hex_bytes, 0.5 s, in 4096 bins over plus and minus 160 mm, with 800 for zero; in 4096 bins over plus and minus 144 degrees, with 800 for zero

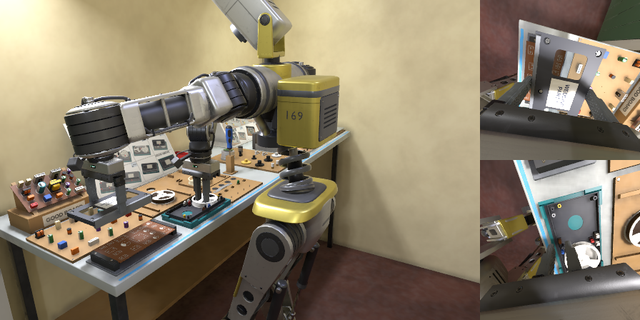R -126 437 1029, -1 100 0, -84 -1 54, 20. L -347 372 847, 0 100 0, -84 0 54, 101. Base. Camera 1304, -1 30 95, 100 2 0

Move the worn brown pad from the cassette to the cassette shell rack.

8087F48A4800800800D0A80080080080080080022E800800800
